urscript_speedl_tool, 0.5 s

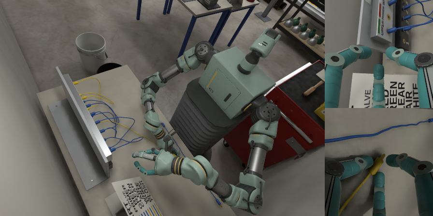R 275 999 350, 65 63 -43, -22 -39 -90, 24, tips 0 -19 146, 18 11 147, -17 11 146. L 53 723 231, -82 50 28, 48 32 82, 26, tips 0 21 147, 18 -10 146, -18 -11 147. Base. Camera 1018, 17 83 54, 98 -20 0

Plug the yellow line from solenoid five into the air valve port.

speedl(in_tool([-0.004, -0.005, 0.000, 0.00, 0.00, 0.00]), a=5) # right
rq_move(236) # right
set_thumb([0.000, 0.011, -0.004]) # right
set_index([-0.013, -0.008, -0.006]) # right
set_middle([0.014, -0.007, -0.006]) # right
speedl(in_tool([0.000, 0.000, 0.000, 0.00, 0.00, 0.00]), a=5) # left
rq_move(207) # left
set_thumb([0.000, 0.000, 0.000]) # left
set_index([0.000, 0.000, 0.000]) # left
set_middle([0.000, 0.000, 0.000]) # left
set_base([0.000, 0.000, 0.000])
